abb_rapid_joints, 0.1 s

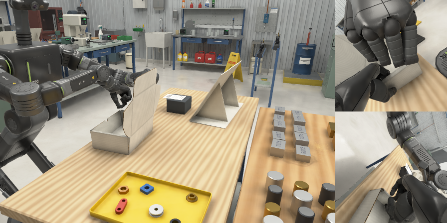R joints 83 17 -79 96 74 -58 -21, 475 95 100, 34 2 -94, -5 100 0, 0, tips 18 36 106, 19 55 107, 6 43 74, -10 40 66, -21 39 60. L joints 63 26 -48 72 85 -84 -54, 546 111 38, 0 0 -100, -5 100 0, 3, tips 15 -36 124, 23 -55 124, 4 -55 124, -12 -56 120, -26 -56 109. Torso joints 282. Base. Camera 1115 -910 538, -36 86 -36, 92 38 1
T_ROB_R: MoveAbsJ [82.6,17.0,-79.4,95.6,74.2,-57.6,-20.9], vmax, fine, tool0;
T_ROB_R: g_MoveTo 0.0;
T_ROB_R: Set_thumb [17.7,36.5,105.8];
T_ROB_R: Set_index [19.0,54.9,106.9];
T_ROB_R: Set_middle [6.4,43.4,73.9];
T_ROB_R: Set_ring [-10.0,39.8,65.9];
T_ROB_R: Set_little [-21.3,38.7,59.5];
T_ROB_L: MoveAbsJ [63.2,25.9,-47.6,72.1,84.8,-83.7,-53.8], vmax, fine, tool0;
T_ROB_L: g_MoveTo 3.5;
T_ROB_L: Set_thumb [14.7,-36.5,123.7];
T_ROB_L: Set_index [23.2,-54.7,124.3];
T_ROB_L: Set_middle [4.1,-55.2,123.9];
T_ROB_L: Set_ring [-12.0,-55.7,120.3];
T_ROB_L: Set_little [-26.3,-55.6,108.9];
Set_torso [282.2];
Set_base [0.0,0.0,0.0];

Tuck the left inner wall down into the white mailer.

T_ROB_R: MoveAbsJ [82.4,17.0,-79.5,95.4,74.0,-57.4,-21.0], vmax, fine, tool0;
T_ROB_R: g_MoveTo 0.4;
T_ROB_R: Set_thumb [17.7,37.2,106.7];
T_ROB_R: Set_index [19.0,57.6,107.9];
T_ROB_R: Set_middle [6.4,43.9,74.1];
T_ROB_R: Set_ring [-10.1,39.9,66.3];
T_ROB_R: Set_little [-21.2,38.6,59.0];
T_ROB_L: MoveAbsJ [63.2,25.9,-47.6,72.0,84.9,-83.7,-53.9], vmax, fine, tool0;
T_ROB_L: g_MoveTo 0.0;
T_ROB_L: Set_thumb [17.7,-58.5,114.7];
T_ROB_L: Set_index [20.3,-39.7,117.3];
T_ROB_L: Set_middle [4.1,-49.2,120.9];
T_ROB_L: Set_ring [-12.2,-54.2,119.6];
T_ROB_L: Set_little [-26.6,-55.3,108.7];
Set_base [0.0,-0.1,0.0];
